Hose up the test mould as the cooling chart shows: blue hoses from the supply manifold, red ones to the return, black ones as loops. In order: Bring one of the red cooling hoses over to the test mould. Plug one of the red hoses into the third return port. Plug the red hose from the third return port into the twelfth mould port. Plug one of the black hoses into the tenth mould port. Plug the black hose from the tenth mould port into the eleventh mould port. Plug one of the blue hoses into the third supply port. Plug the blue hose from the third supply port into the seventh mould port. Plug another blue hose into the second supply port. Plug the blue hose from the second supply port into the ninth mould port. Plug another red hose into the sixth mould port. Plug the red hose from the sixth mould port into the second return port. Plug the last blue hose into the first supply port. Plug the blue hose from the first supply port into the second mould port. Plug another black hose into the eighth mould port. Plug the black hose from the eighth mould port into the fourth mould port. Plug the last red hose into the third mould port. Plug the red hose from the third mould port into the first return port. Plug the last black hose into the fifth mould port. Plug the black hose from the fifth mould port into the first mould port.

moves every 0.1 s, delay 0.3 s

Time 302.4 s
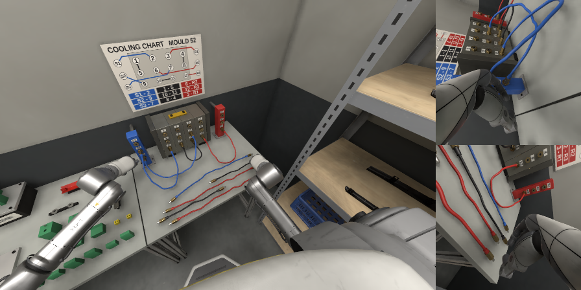C547 R551662356550581530452497588011t517531622i518570624m507547580r489543571e580646247 L380657351450575544440507420011t517469622i518430624m507453581r489457571e371622226

L520482472497486499500
L525488472498485499500
L531496473498484498500i500501500
L536501474499484497500
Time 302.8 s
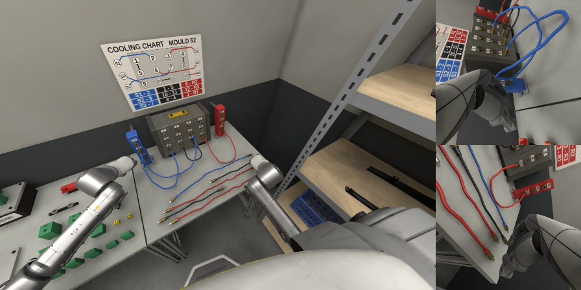C547 R551662356550581530452497588011t517531622i518570624m507547580r489543571e580646247 L384651343446576536450505414009t517467622i518431624m506453580r489457571e373625224

L538505476499484497500
L539506476499484498500
L539506476499484498500
L539506475500484498500
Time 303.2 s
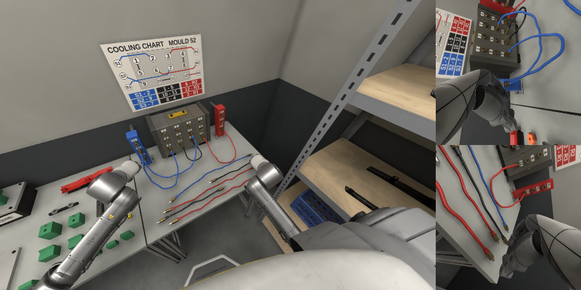C547 R551662356550581530452497588011t517531622i518570624m507547580r489543571e580646247 L396648332443579522469505405009t517467622i518431624m506453580r489457571e384633223

L539506476500485497500
L539506476499485497500
L538507476499484497500
L537508475499484498500e541509498
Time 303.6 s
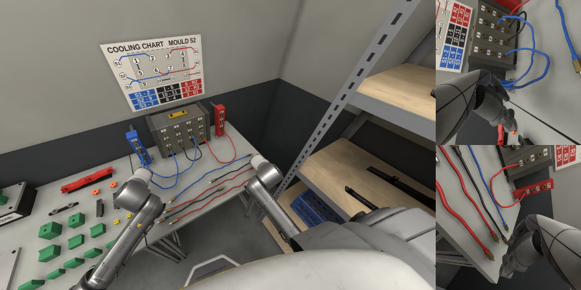C547 R551662356550581530452497588011t517531622i518570624m507547580r489543571e579646247 L411651322443581510491505401009t517467622i518431624m506453580r489457571e402643222

R500502499 L536511475499484498500
R500506498 L536514476500485498500
R500512498 L535518478500484498500
R500515498 L534520479500484498500
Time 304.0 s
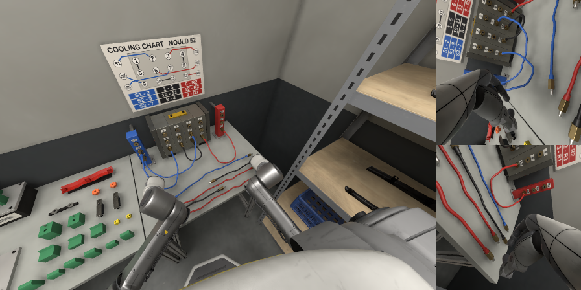C547 R551662356550581530452497588011t517531622i518570624m507547580r489543571e579646247 L427654312446584497513505401009t517467622i518431624m506453580r489457571e419648221

R500517499 L531523481501485498500
R500517500 L528525483501486498500
R500515500500500501500 L521525487500489499500e521500492
R500513499 L513525491500492499500
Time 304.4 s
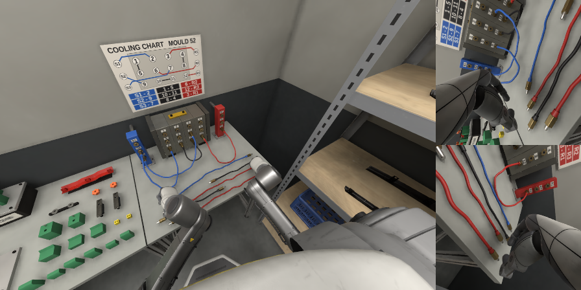C547 R551666356550581530452497588011t517531622i518570624m507547580r489543571e579646246 L441661303450586486535505406009t517467622i518431624m506453580r489457571e435650217

R500510499 L507521494500495499500
R500507498 L503516495500497499500
R500503498 L501509497
L500503498
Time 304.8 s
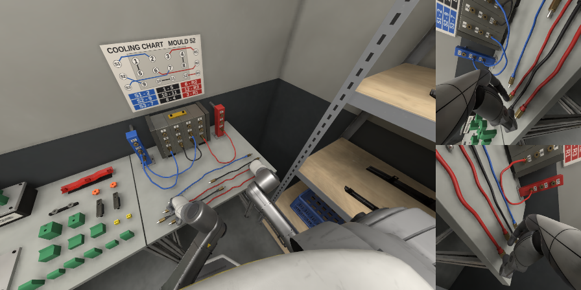C547 R551673356549582530452497588011t517531622i518570624m507547580r489543571e578646244 L450671298454586479550505413009t517467622i518431624m506453580r489457571e444650213

hold
hold
hold
hold
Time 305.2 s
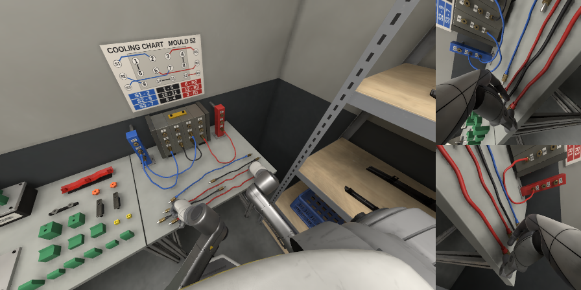C547 R551675356549582530452497588011t517531622i518570624m507547580r489543571e578646243 L452676297455587478552505415009t517467622i518431624m506453580r489457571e446650212

R499498499 L498500499
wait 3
R499500499 L499500499
R499502499 L499502499
R498503500 L499504499
R498503500 L499505499
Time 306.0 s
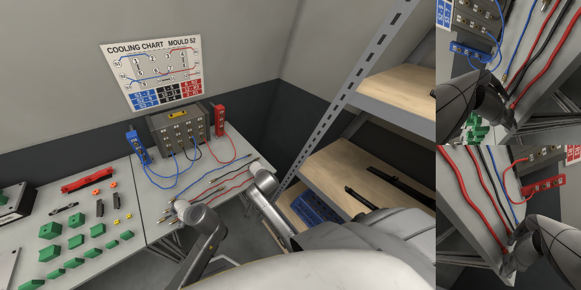C547 R551675356549582530452497588011t517531622i518570624m507547580r489543571e578646243 L451676297455587478552505415009t517467622i518431624m506453580r489457571e446650212

R498503500 L499505499
R499503499 L499503499
L499502499
R500501499 L500502499
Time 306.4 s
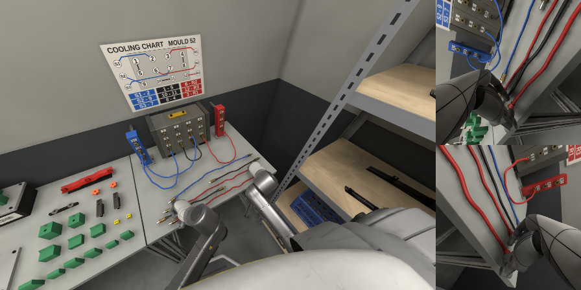C547 R551676357549582530452497588011t517531622i518570624m507547580r489543571e577646243 L451678297455587477552505415009t517467622i518431624m506453580r489457571e445650212

R500501499 L500502499
R500502499 L500502499
R499499499 L499499499
hold
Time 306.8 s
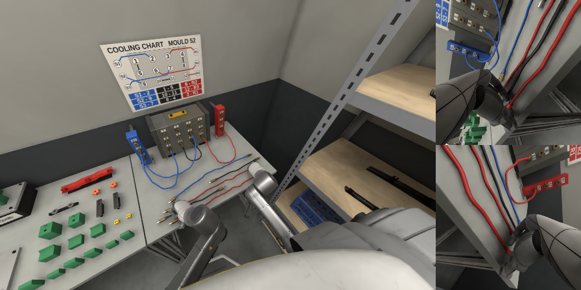C547 R551678357549582530452497588011t517531622i518570624m507547580r489543571e577646243 L451679297455587478552505415009t517467622i518431624m506453580r489457571e445650211

hold
hold
hold
hold
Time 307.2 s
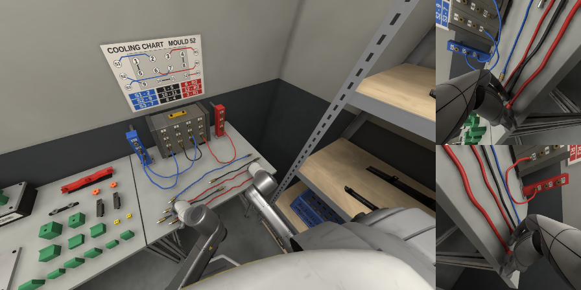C547 R550678357549582530452497588011t517531622i518570623m507547580r489543571e577646243 L451679298455587478552505415009t517467622i518431624m506453580r489457571e445650211

R501498498t500502500i500498500 L501500499t500497500i500503500
Rt501504500i501495500 Lt501495500i501506500
R501499498 L501499499t501495500
R500499498t501504500i501495500 Lt501495500i501506500
Rt500504500i500495500 L500500499t501495500i500506500
Rt500504500 Lt501495500i500506500
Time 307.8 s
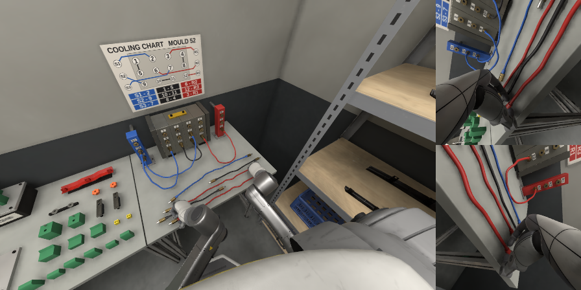C547 R551678356549582530452497588008t517533622i518568624m507547580r489543571e577646243 L451679298455587478552505415006t517465622i518433624m506454580r489457571e446650211

Rt500504500i500495500 Lt500498499i500503498m500499500
Rt500499500i500499500 Lt500494497i501507496m500499498r500499498
Rt500503499i501496498m500500499r500500499 Lt501490495i502510493m500500496r500500497
Rt501507497i502492495m500500496r500500497 Lt500492497i501507496r500500497
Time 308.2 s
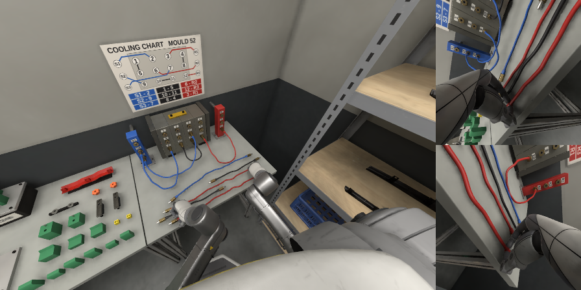C547 R551678356549582530452497588001t518538622i519562624m507547580r489543571e577646243 L452679298455587478552505415000t518461623i519438625m506454580r489457571e446650212

Rt501511496i502490494 Lt501495498i501505498m500500497r500500497
Rt500508497i501492496m500500497r500500497 Lm500500497r500500497
Rt500504499i500496499m500500497r500500497 L500498499m500500497r500500497
R499496499t500504499m500500497r500500497 L501493500m500500497r500500497
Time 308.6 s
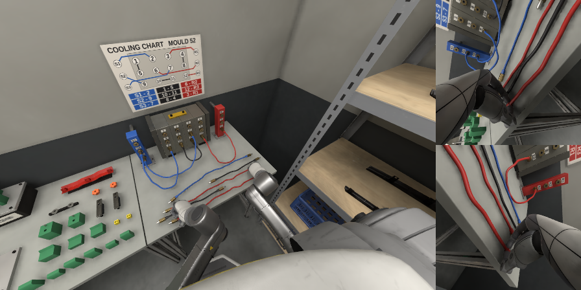C547 R551678356549582530452497588000t518538622i519561623m507547578r489543570e577646243 L452679298455587478552505415000t518461622i519439623m507453577r489457569e446650212

R498492498t500504499m500500497r500500497 L502486502500501500500m500500497r500499497e496500510
R497488498m500500497r500501497 L503479506500503500500
R496485498 L504474510500504501500m500499498r500499498e492499521
R495484499500499499500t500505499m500501497r500501498 L504472513499506501500m500499498r500499499
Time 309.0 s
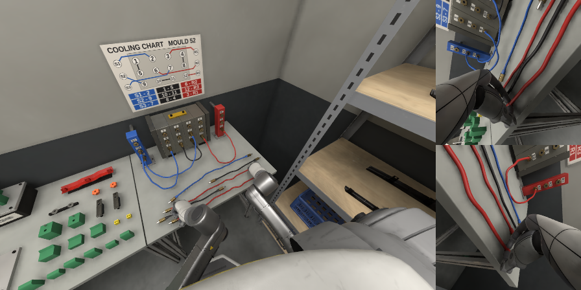C547 R551677356549582530452497588000t518538622i519561623m507547574r489544566e577646243 L452678298455587478552505415000t518461622i519439624m507453573r489456565e446650212

R494484499500498499500 L504473515499508501500r500499499
R494484500500497500500 L504473516499510500500e496498523
R494484501500497500500 L503473516499510500500e489497527
R494485501499497500500 L503473517499510501500
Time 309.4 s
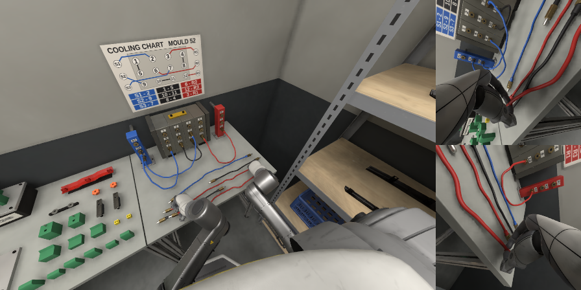C547 R550672356549582530452497588000t518538622i519561624m507548571r489545563e577646244 L453669302453586480547505412000t518461622i519439624m507452570r489455562e443650219

R494485502499497499500 L502474517499510501500
R494485502500496500500 L502476517499510500500
R493484503500496500500 L502478518500511500500e493495523
R493484502500496500500 L501481520500512500500t501493498i501507497r500499499
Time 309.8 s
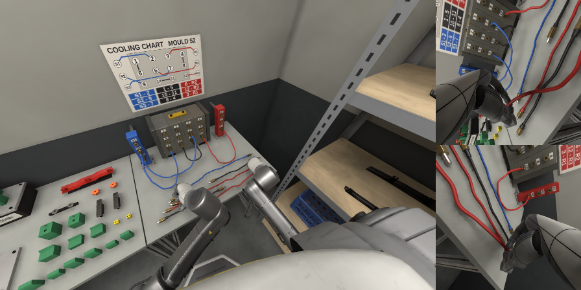C547 R547666357548582532448497585000t518539622i519561624m507548569r489545562e579646247 L455658309450585485534504406000t518461622i519439624m507452569r489455562e440648229

R493484503500496500500 L500483522500513500500t501492498i501508497m500499499
R494485503500496500500 L499486524501513500500t501493498i501507497
R494485504500496499500 L498487525501513500500t501492497
R493486504500495499500 L498488525501514500500t501490497i502509496m500500499r500500499e479491521
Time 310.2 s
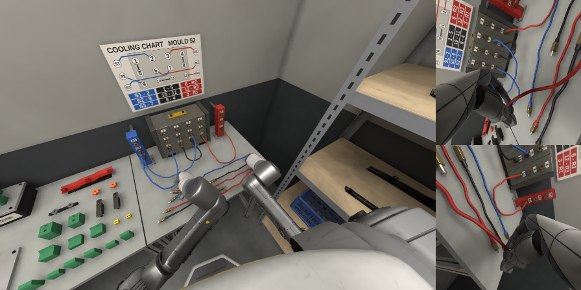C547 R545660358547581534443498582000t518539622i519561624m507548569r489545562e580645251 L456649317448585492519503402000t518461622i519439624m507452569r489454562e438646238

R493487505500495500500 L497488524501514500500t501489496i502510495
R492488506500494500500 L497488525501514499500t501488496i502511495
R492489506500494500500 L497488525501514499500t501488495i502512494
R492490507500494500500 L497489525501514499500t501488495e482491517
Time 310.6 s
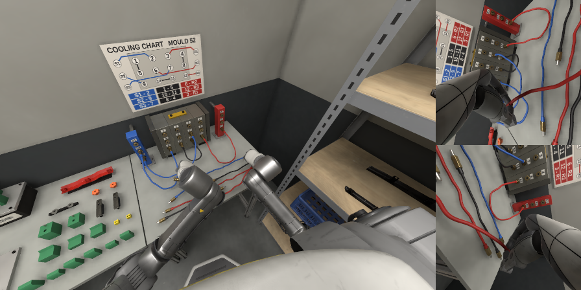C547 R542655360545581537438499579000t518539622i519561624m507548569r489545562e582645256 L455644328447585502500503400000t518460622i519439624m507451568r489454561e433643246

R491490509500494500500 L496489524501514499500t501488495
R490491509500493499500 L496490524501514499500e474486519
R490491508500493499500 L497489525501514500500e468482522
R491491507500493500500 L497491525501514499500e465479522
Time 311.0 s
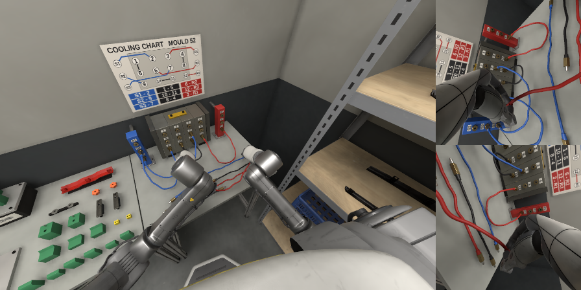C547 R539651363542581541432499573000t518539622i519561624m507548569r489545562e584643262 L454639339449585513480503402000t518460623i519439624m507451568r489454560e426640253

R491491507500493500500 L497494525501514499500
R491490508500493500500 L497499524501514498500
R492491509500493500500 L497503522501514498500
R492491508501494500500 L496505521501514498500
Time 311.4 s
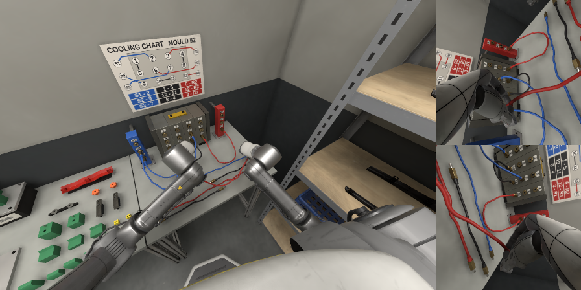C547 R536647367539581544425500566000t518539622i519561624m507548569r489545562e585641268 L454636350452585523461504408000t518460623i519439624m507451568r489454560e415633262

R493493506501495500500 L494507521500514498500
R494494504500496500500 L494508521500514498500
R496496503500497500500 L495509521501514498500
R498497501 L495509521501514498500
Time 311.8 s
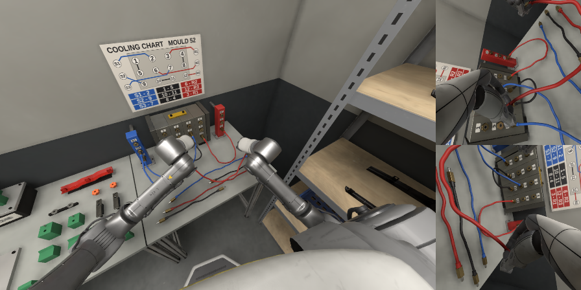C547 R532644371535581548419500559000t518539622i519561624m507548569r489545562e587639274 L453636360459585533444505417000t518460623i519439624m507451568r489454560e407628265

L494509521500514497500
L493509520500513497500
L493511520500512498500
L492511517501510499500
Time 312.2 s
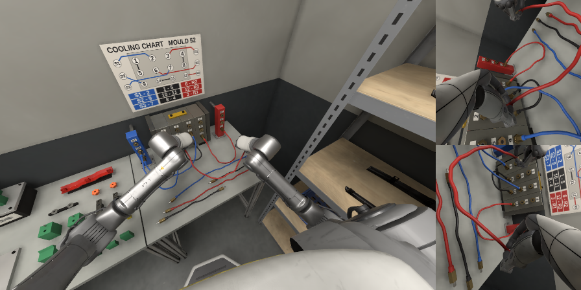C547 R530643372533580550417500555000t518539622i519561624m507548569r489545562e588638277 L451640370467586540429506430000t518460622i519439624m507451568r489454560e402624268

L492510515501508499500
L493509511500506499500
L495506508500504499500
L497503504
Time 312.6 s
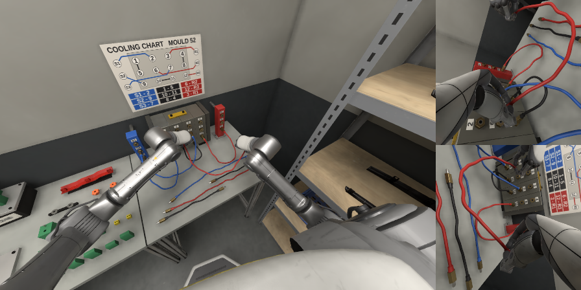C547 R531643372533580550417500555000t518539622i519561624m507548569r489545562e588638277 L449644378476586544418507443000t518460622i519439624m507451568r489454560e397618272

L498501500t501490496i502510495
Lt501493498i501507497
Lt500494498i500506497
Lm500500501r500500501
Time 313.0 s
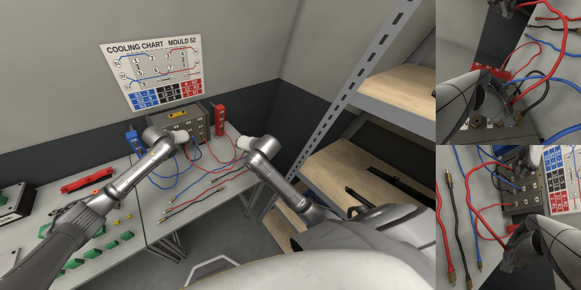C547 R531643372533580550417500555000t518539622i519561624m507548569r489545562e588638277 L447647383480587546415508448000t518460622i519439624m507451568r489454560e396615273

R499499499
R498501503500498500500e496501503 Lt501494498
R495504510500495500500e491502505
R490508520501490500500e484504508
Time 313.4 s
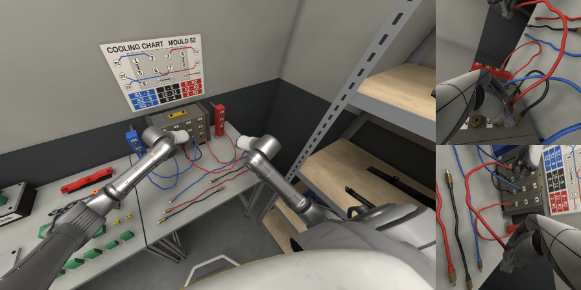C547 R531643372533580550417500555000t518539622i519561624m507548569r489545562e588638277 L447647383480587546415508448000t518460623i519439624m507451568r489454560e396615273

R484511528502485501500e477505512
R478512533502480502500t500506498i501494497r500501499e472504518
R471510536502477502500t500507498i501493497m500500499e467501525
R464508536502474502500t501508497i502492496r500501499e463497533
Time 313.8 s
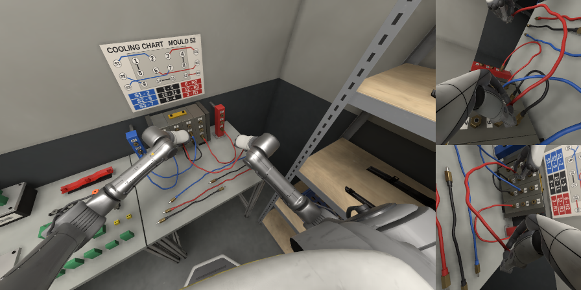C547 R528645377529580552413500549000t518539622i519561624m507548569r489545562e585639278 L447647383480586546415508448000t518460623i519439624m507451568r489454561e395615273

R457503534501472503500t501509497i502491496r500501499e460492539
R450497531501470503500t501511496i502489495e457486544
R448492525501472503500t501511496e458481544
R452489518501476503500t501511496e464480539
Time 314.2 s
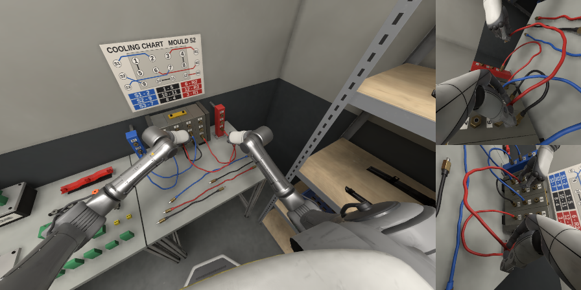C547 R517650391510580560402497520000t518539622i519561624m507548569r489546561e572639287 L447647383480586546415508448000t518460623i519439624m507451568r489454561e396615273

R463489511500483502500t501511496i502489494m500500499e473483530
R478491505500490501500
R490495501500496501500
Rt501508497i502492496
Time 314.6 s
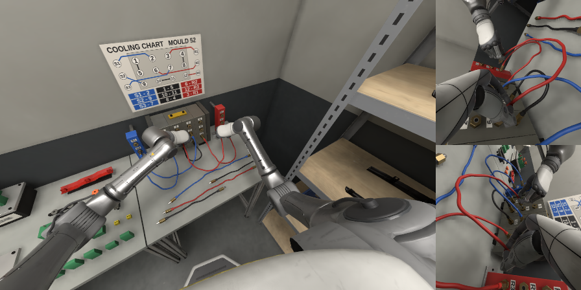C547 R496649402484579559402493482000t518539622i519560624m507548568r489547561e557633303 L447648382480587546415508448000t518460623i519439624m507451568r489454561e396616273

Rt501505498i501495497
Rm500500501
Rr500500501
Rm500500502
